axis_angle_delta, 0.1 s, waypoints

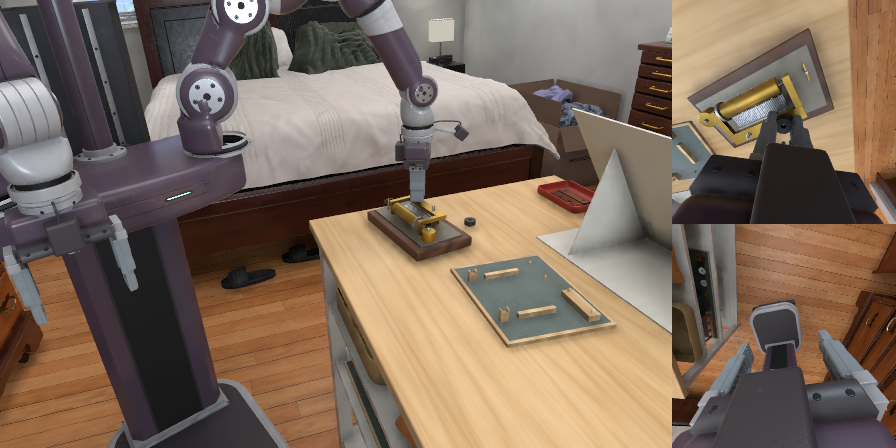R 335 -112 185, 0 0 -100, 0 -100 0, 94. L 225 557 79, 0 0 -100, -66 76 0, 22. Base. Camera 925 -123 505, -75 49 -45, 58 81 -7

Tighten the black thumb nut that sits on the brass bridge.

right position: 0.0 0.0 0.0; rotation: 0.74 0.00 0.67 0.1
left position: 0.0 0.0 0.0; rotation: 0.00 0.00 -1.00 52.7; gripper: 1.2
base: 0.0 0.0 0.0
